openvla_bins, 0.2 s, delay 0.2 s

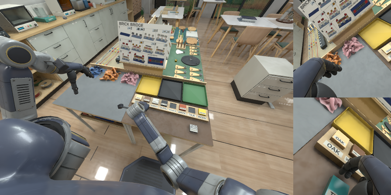R -40 106 714, 0 62 78, 25 -76 60, 66, tips 15 6 124, 24 87 125, 6 87 125, -10 40 66, -21 39 59. L -306 -70 479, 0 63 78, -26 75 -61, 96, tips 15 12 123, 21 -106 124, 4 -106 125, -13 -107 122, -28 -104 102. Base. Head 15 51. Camera 649, 0 -62 -78

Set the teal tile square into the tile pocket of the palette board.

128 128 128 128 128 128 163 128 131 128 128 124 128 128 124 128 128 128 128 128 128 128 128 128 128 128 128 128 255 128 128 128 128 128 128 128 128 128 128 128 128 128 128 128 128 128 128 128 128
